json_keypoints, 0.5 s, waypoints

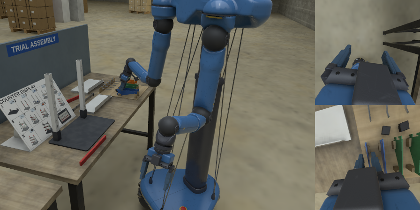R 150 -662 813, 23 -23 -95, -71 -70 0, 24. L 462 396 860, 31 14 -94, 51 -86 4, 94. Base. Camera 855 1041 1537, -47 -77 -42, -86 50 4
{"right": {"points": [121.9, -634.6, 926.6, 165.3, -646.6, 813.2, 134.1, -677.4, 813.0]}, "left": {"points": [424.2, 379.1, 972.6, 491.0, 347.4, 862.2, 432.8, 445.3, 857.7]}, "base": [0.0, 0.0, 0.000]}

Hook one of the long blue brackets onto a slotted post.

{"right": {"points": [123.4, -635.0, 907.8, 166.7, -647.2, 794.4, 135.4, -678.0, 794.3]}, "left": {"points": [424.3, 379.1, 972.5, 491.1, 347.4, 862.2, 432.8, 445.3, 857.6]}}
